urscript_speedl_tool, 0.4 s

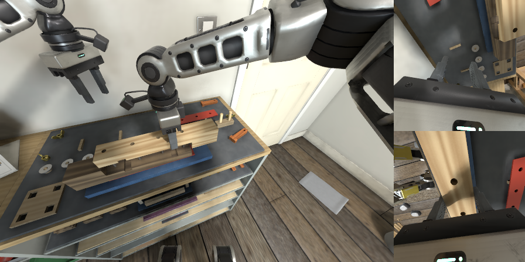R -79 302 273, 0 100 0, -35 0 94, 56. L -302 202 359, 0 100 0, -26 0 -97, 48. Base. Head 0 45. Camera 422, 0 71 71, 100 0 0

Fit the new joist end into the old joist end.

speedl(in_tool([0.001, -0.002, 0.003, 0.00, 0.00, 0.00]), a=5) # right
rq_move(149) # right
speedl(in_tool([0.000, 0.000, 0.000, 0.00, 0.00, 0.00]), a=5) # left
rq_move(144) # left
set_base([0.000, 0.000, 0.000])
set_head([0.00, 0.00])
